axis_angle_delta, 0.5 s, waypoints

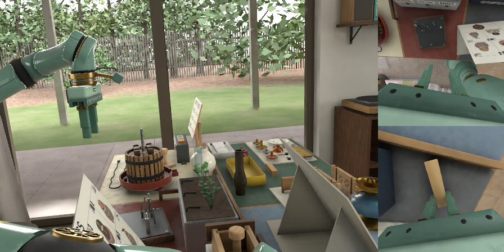R 532 -381 820, 0 0 -100, 9 -100 0, 23. L 417 199 1138, 0 0 -100, -50 -86 0, 40. Base. Camera 290 -705 1332, 40 89 -22, 90 -42 -7

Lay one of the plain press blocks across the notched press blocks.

right position: 0.2 0.0 6.7; rotation: 0.10 -0.22 0.97 0.5; gripper: 0.0
base: 0.0 0.0 0.0
